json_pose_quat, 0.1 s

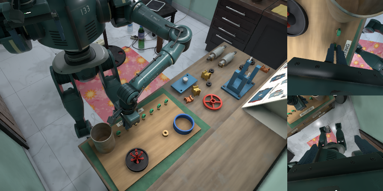R 245 -109 420, 0 0 -100, 0 -100 0, 110. L 445 70 58, 2 -10 -99, -98 -22 0, 8. Base. Camera 842 -41 808, -54 26 -80, 43 90 1
{"right": {"position": [0.245, -0.109, 0.420], "rotation": [0.000, -1.000, 0.000, 0.000], "gripper": 0.110}, "left": {"position": [0.445, 0.070, 0.058], "rotation": [0.033, 0.779, -0.625, 0.041], "gripper": 0.008}, "base": [0.000, 0.000, 0.000]}

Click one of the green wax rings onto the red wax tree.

{"left": {"position": [0.446, 0.070, 0.073], "gripper": 0.007}}
